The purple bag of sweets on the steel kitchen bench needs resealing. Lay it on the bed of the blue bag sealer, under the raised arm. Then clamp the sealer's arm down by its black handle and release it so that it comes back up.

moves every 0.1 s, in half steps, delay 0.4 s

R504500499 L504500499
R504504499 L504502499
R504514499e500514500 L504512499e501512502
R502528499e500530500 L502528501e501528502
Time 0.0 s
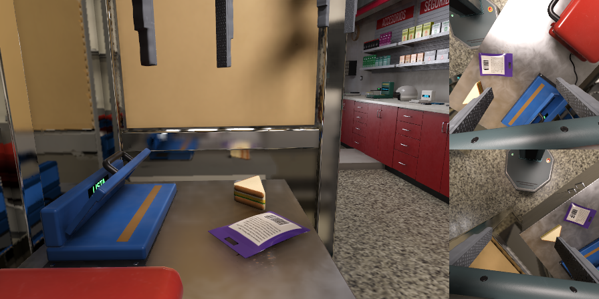C512 R570470452500600500429500429128e636398505 L488495368500600500429500429128e514420287

R502546501e500546500 L502544501e499546502
R502558501e499556502 L502558501e498554501
R504564499e497560503 L502564499e498558501
R504564499e497560503 L504564499e498558501
R504558499e499556502 L504558499e498556501
R504552501e500552500 L504550499e500550500
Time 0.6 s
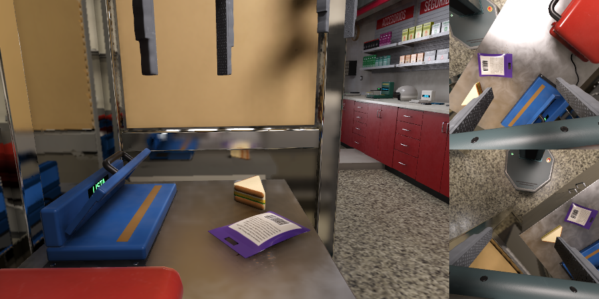C512 R570474452500600500429500429128e636402505 L488499368500600500429500429128e514424288

R504550501e500552500 L502548499e501550502
R504552501e500554500 L502550499e501552502
R504554499e500556500 L502554499e501554502
R502556499e500556500 L504556499e500556500
R502554499e500556500 L504554499e500554500
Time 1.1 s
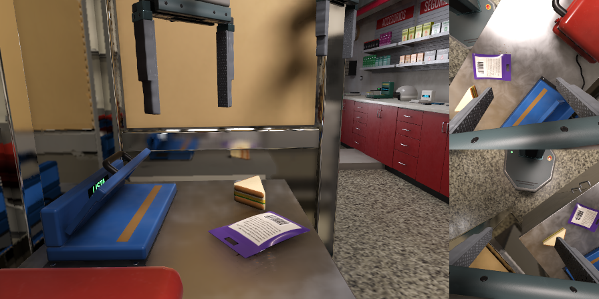C512 R570487452500600500429500429128e635414505 L488512368500600500429500429128e513436287

R502552499e500554500 L504552501e500554500
R504546499e502552499 L502544501e501550502
R504534499e503542497 L502532501e502540501
L502516499
L504506499
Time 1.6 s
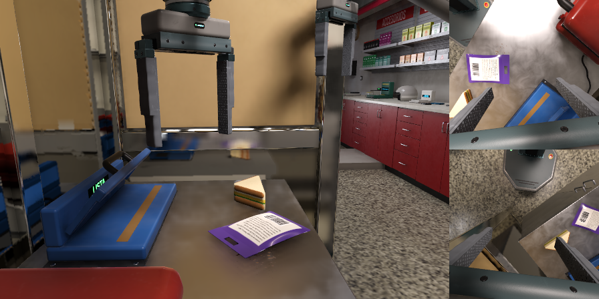C512 R570499452500600500429500429128e636425505 L488523368500600500429500429128e513448287

hold
hold
hold
hold
L504500501500502500500
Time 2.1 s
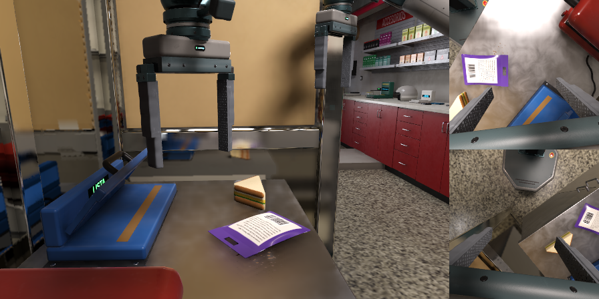C512 R570505452500600500429500429128e636433505 L488529368500600500429500429128e514455287

L517504508498514501500
L530508518494528502500
L549512532490546501500
L562516540486560502500
L572518546484568503500
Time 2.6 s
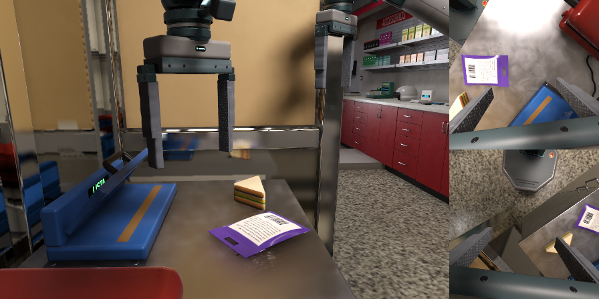C512 R570505452500600500429500429128e636433505 L488530368500600500429500430128e514455287

L574520547484572503500
L575520549484572501500
L573522550485572500500
L570522548485572500500
L568524547485572500500e486468604
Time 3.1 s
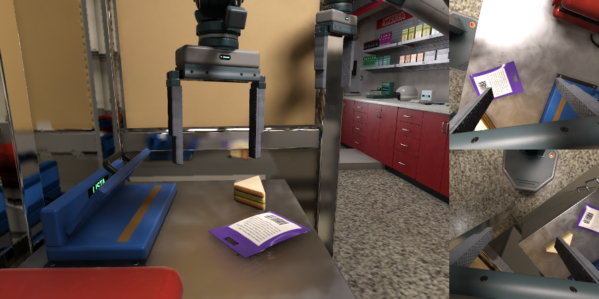C512 R570505452500600500429500429128e636433505 L500533376496599490406493466128e511444301

L562530542485572500500
L554536536484572501500e476500598
L544546529484572501500e470520590
L534552524485572500500e471530586
R502500499 L524562518485570500500e475528580
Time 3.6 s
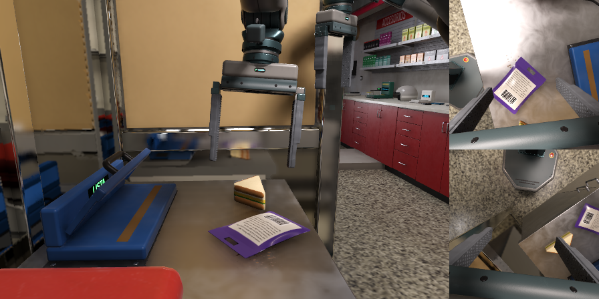C512 R570505452500600500429500429128e636433505 L513537386489598483401491514128e509436319

L514566513485570500500e471542571
L508564506488562501500e465558552
L503556503490550501500e466556535
L500536500494530500500
L500518500
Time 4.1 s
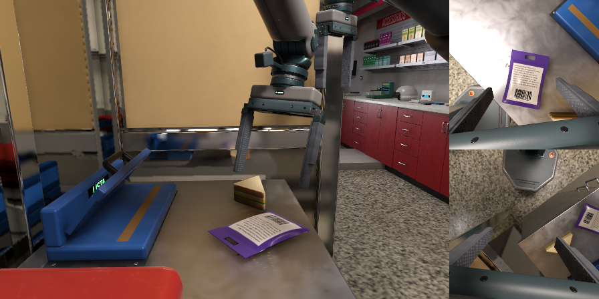C512 R570505452500600500429500429128e636432505 L521548391478595479423496563128e504438340

L502504499500504500500
hold
hold
hold
hold
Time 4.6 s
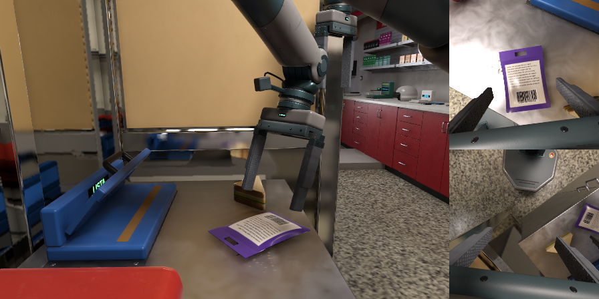C512 R570505452500600500429500429128e636433505 L521557392472594480443500582128e499447348

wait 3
L499512498
L496526495
L494544493
L491556492
L493560492
L496556495e483544520
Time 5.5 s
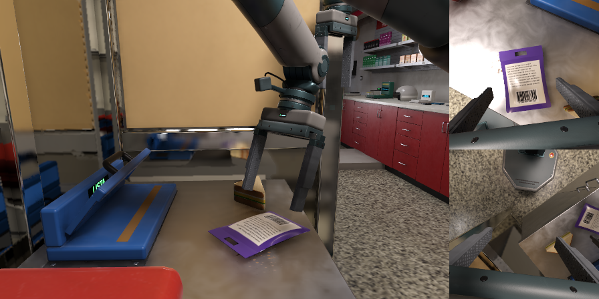C512 R570505452500600500429500429128e636433505 L521557392472594481443500582128e499447348

L499548496e487540518
L499538498e490534515
L502524499
L502512499
hold
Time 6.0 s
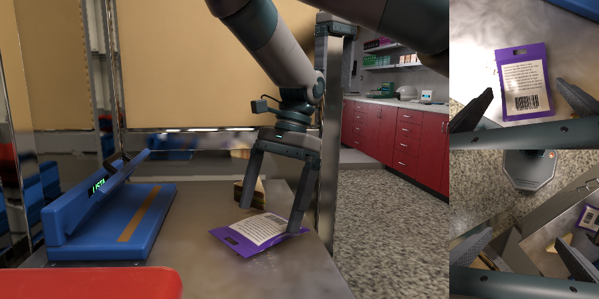C512 R570505452500600500429500429128e636432505 L519569391472594480443500582128e495456351

hold
hold
L502498499501500502460
L502498499501500502460
L502498499500500500460
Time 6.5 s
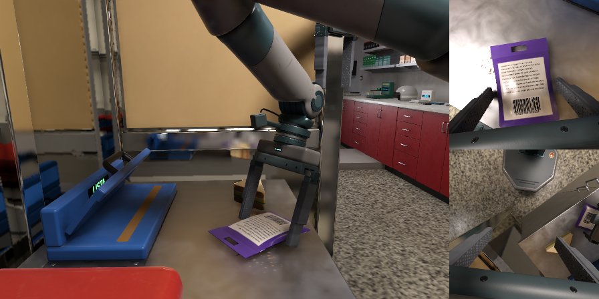C512 R570505452500600500429500429128e636433505 L519573391472594481443500582128e494458353

L502500499500500500490
L502500499500500500490
L502500499500500500490
hold
hold
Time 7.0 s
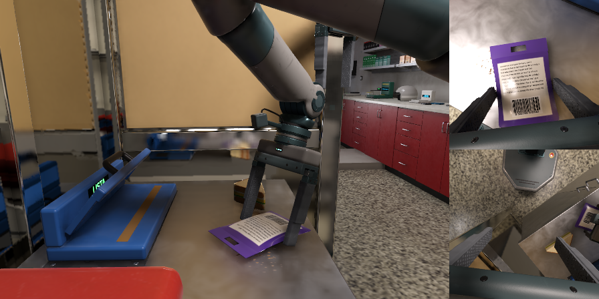C512 R570505452500600500429500429128e636433505 L519573391472594481443500582117e494458353

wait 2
L502484499
L500468500
L497446503
L490434507498502501500e516458470
L475442515498514501500
L461458524500528500500
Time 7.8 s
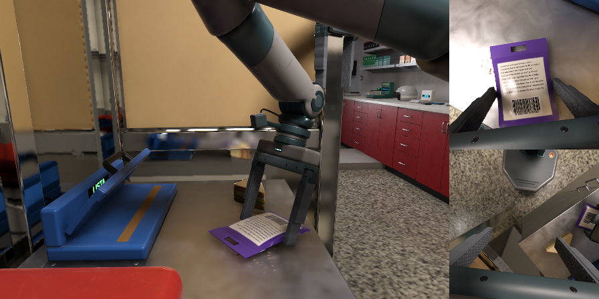C512 R570505452500600500429500429128e636433505 L519573391472594481443500582117e494458352

L445478533501540502500
L434490540501544502500
L431496543501546502500
L430498545501546502500e495512476
L428498546501546502500e493516475
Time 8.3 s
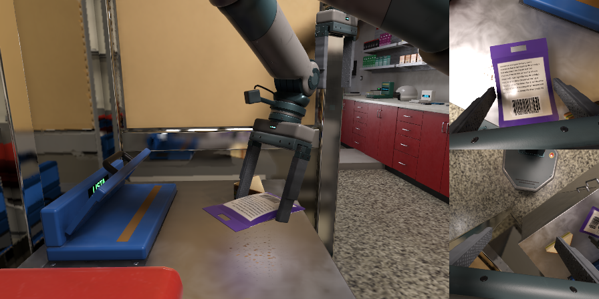C512 R570505452500600500429500429128e636433505 L515562393471594482449501586117e497451346

L432498545501544502500
L440498538501538502500
L456500529502530499500
L474500518502518499500
hold
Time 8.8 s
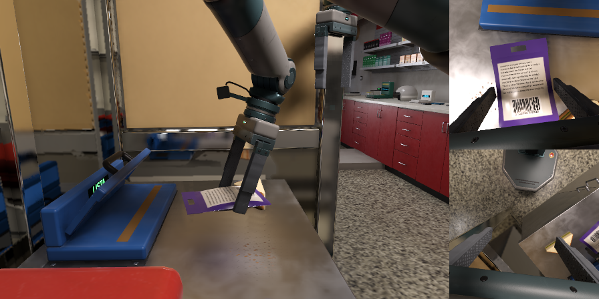C512 R570505452500600500429500429128e636433505 L501561402467594493480500598117e497452340

L499498502501502502500
hold
hold
hold
L489500499
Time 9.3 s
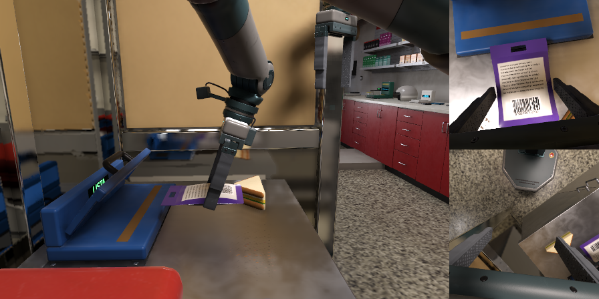C512 R570505452500600500429500429128e636432505 L491561408466594500500500600117e496453337

L475500499
L448500499
L427500498
L410500499e494520479
L404502499
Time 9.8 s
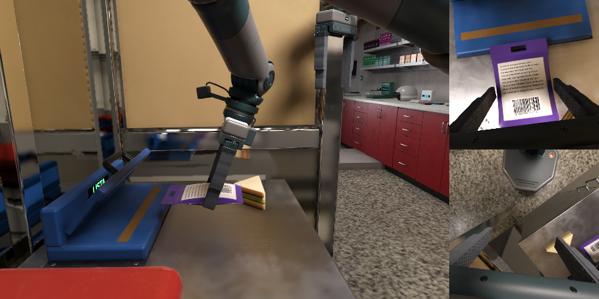C512 R570505452500600500429500429128e636432505 L491561408466594500500500600117e496453338

L402502499
L404502501501502502500
L421506500
L443514498
L466522497
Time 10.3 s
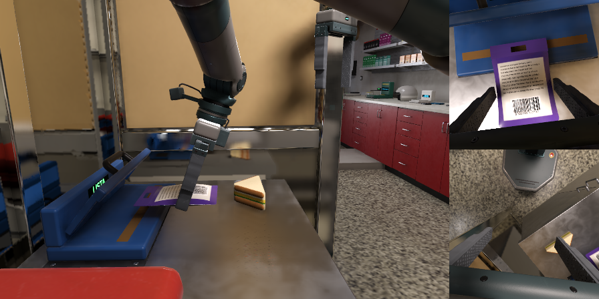C512 R570505452500600500429500429128e636432505 L476561408466594500500500600117e495456334

L485524498
L496516501
L500508500500500500515
hold
hold
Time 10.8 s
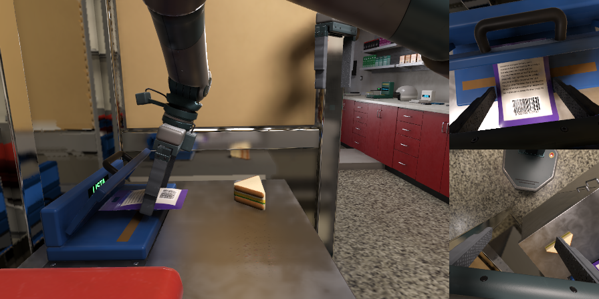C512 R570505452500600500429500429128e636432505 L460564408466594500501500600117e494460334

hold
hold
hold
hold
L515488500
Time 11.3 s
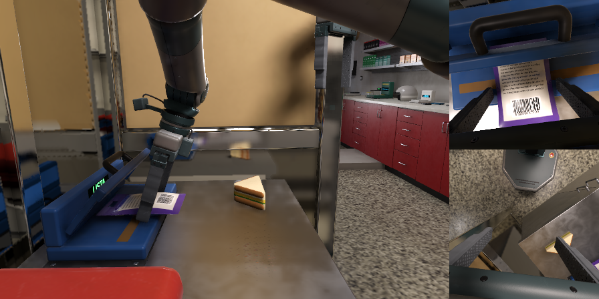C512 R570505452500600500429500429128e636432505 L459566408466594500501500600128e494461335

L527476500
L544456500
L553442497502498499486e512474478
L546432495512484499500
L533430492524466497478
L512430490538450495500
L497430488546440493481
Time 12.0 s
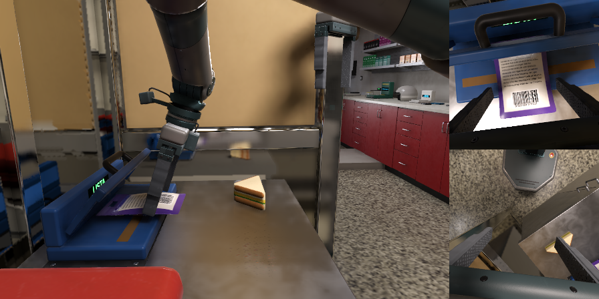C512 R570505452500600500429500429128e636432505 L463561408466594500501500600128e494459334

L486430487550436494500
L482432489552434493481e518530410
L474436491552434493500e516536418
L467444493552434493491e513538432
L455454494550434494500e511536445
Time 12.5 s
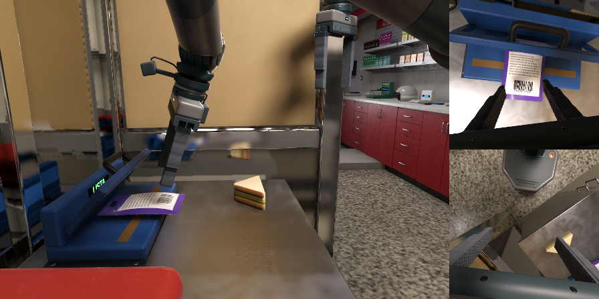C512 R570505452500600500429500429128e636432505 L467547406467593512472478593075e498456320

L445464497550432494490e506538457
L435474500550432494500e503536468
L430480502551434496494
L436488502544444495500
L446490501537454498500
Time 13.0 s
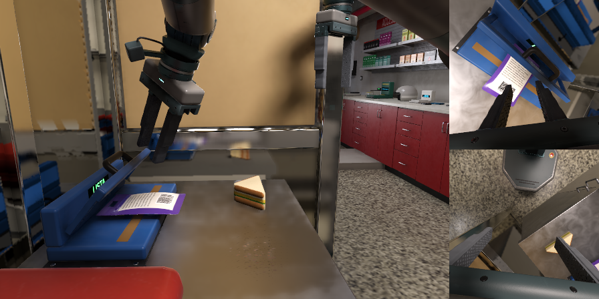C512 R570505452500600500429500429128e636433505 L460535404461587529432451555037e501463303

L467494501522472498500
hold
L498498501504496501500
hold
hold
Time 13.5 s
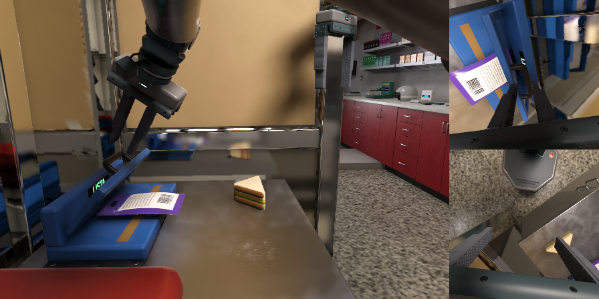C512 R570505452500600500429500429128e636433505 L446531405450578537417444505031e502469298

hold
L499506502
L492514507
L483526513498500501500
L478534517
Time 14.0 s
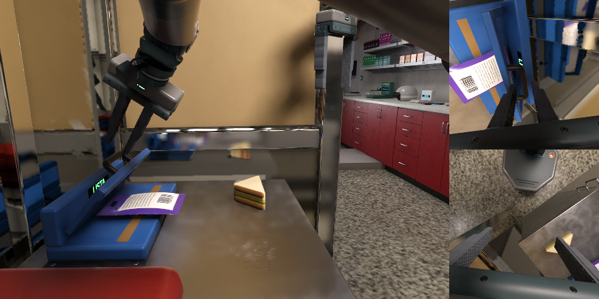C512 R570505452500600500429500429128e636433505 L445531405449577538417444500031e502470298

L476538517
L478538517
L481532514
L487524512
L494514508
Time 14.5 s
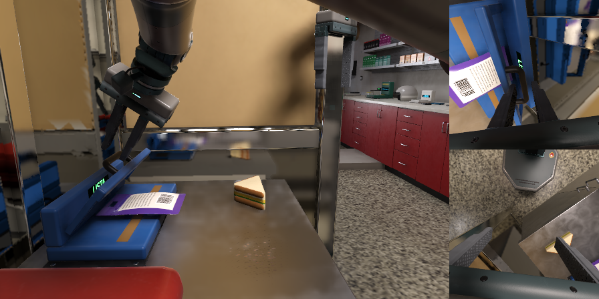C512 R570505452500600500429500429128e636433505 L442536407449577537417444501031e500469301

hold
L500500500
hold
L502498499501500502469
hold
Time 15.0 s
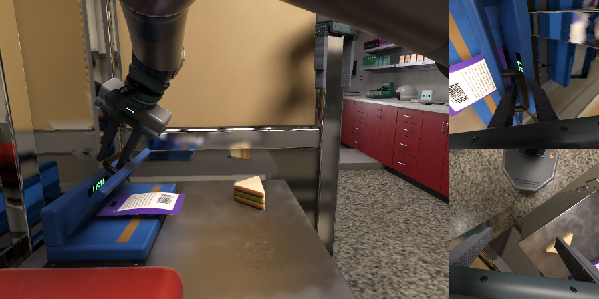C512 R570505452500600500429500429128e636433505 L438542410449577537417444501031e498469306

hold
L500496500500498500500
hold
hold
hold
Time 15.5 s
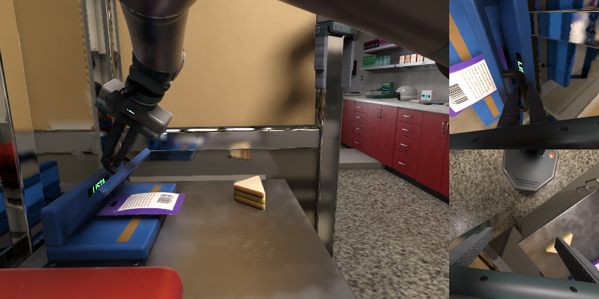C512 R570505452500600500429500429128e636433505 L438542410448577537417444501013e498470306

L510500499
L523506500
L539516499
L556526498
L558536500
L556544500e498504501
L546546499e497504505
L537544500
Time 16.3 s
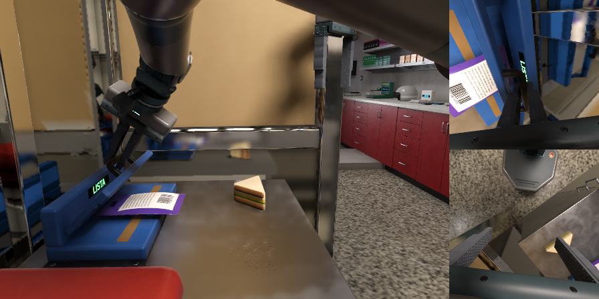C512 R570505452500600500429500429128e636433505 L441543410447576536418442501013e498470306

L529538500
L523534500
L518532499
L516530499e497502505
L515526500e497498505
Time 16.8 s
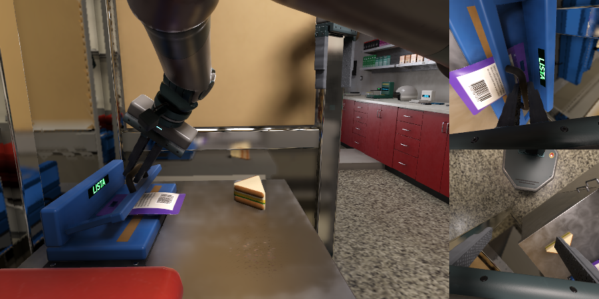C512 R570505452500600500429500429128e636433505 L450550410446576536418442501014e498470306

Le497502505
hold
hold
hold
hold
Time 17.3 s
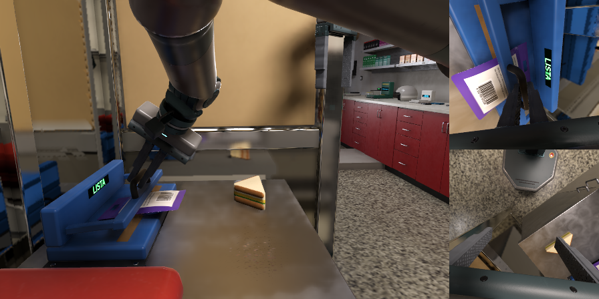C512 R570505452500600500429500429128e636433505 L451552410446576537419442500013e498471307

hold
L508514500
L502502499
L494488500
L484474501
L469460501
L457452502
L452458501501498504500
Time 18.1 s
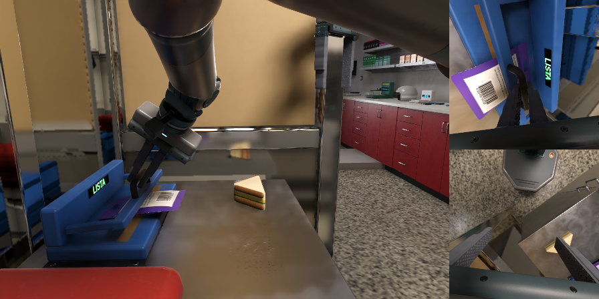C512 R570505452500600500429500429128e636433505 L451552410446576537418442500013e498471307

L452464499
L458474500
L466482499499496504518
L481490499
hold
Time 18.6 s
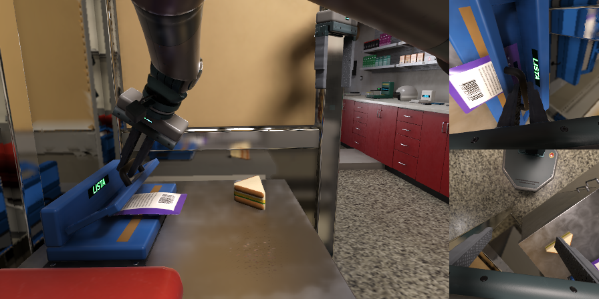C512 R570505452500600500429500429128e636433505 L445546410450578538416445501014e499467306

L500500500
hold
hold
L509490495
L518478489
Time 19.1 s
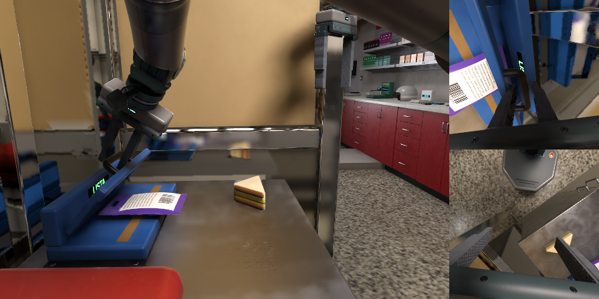C512 R570505452500600500429500429128e636433505 L439542410449577537417444500030e499465307

L532456480
L545440470500500500540
L556424463500500500540
L563416459500500500540
L565416458500500500540
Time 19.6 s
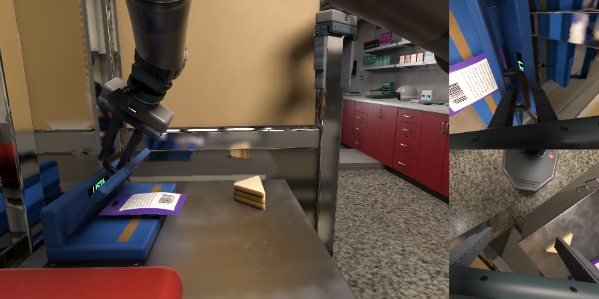C512 R570505452500600500429500429128e636433505 L439541409448577537417444500031e499465307

L562422461500500500540e526512447
L549438469500500500522e519512463
L535456477
L519476488
L511490495
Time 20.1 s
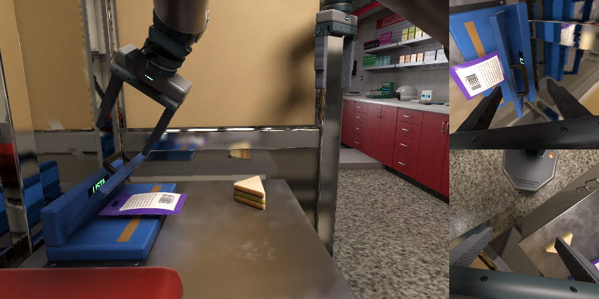C512 R570505452500600500429500429128e636433505 L450526402448577537417444500106e505465295

hold
L504498499
hold
hold
hold
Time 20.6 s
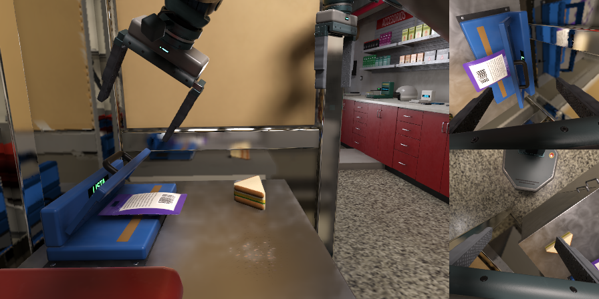C512 R570505452500600500429500429128e636433505 L457517397448577537417444500128e508467289

hold
hold
hold
hold
hold
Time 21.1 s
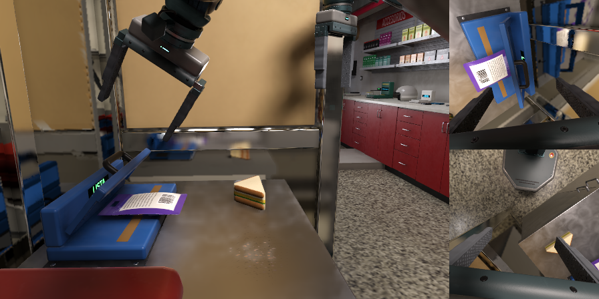C512 R570505452500600500429500429128e636433505 L457517397448577537417444500128e508467289

hold
hold
hold
hold
hold
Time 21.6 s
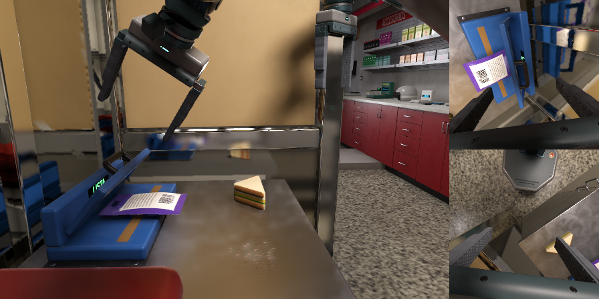C512 R570505452500600500429500429128e636433505 L457517397448577537417444500128e508467289

done
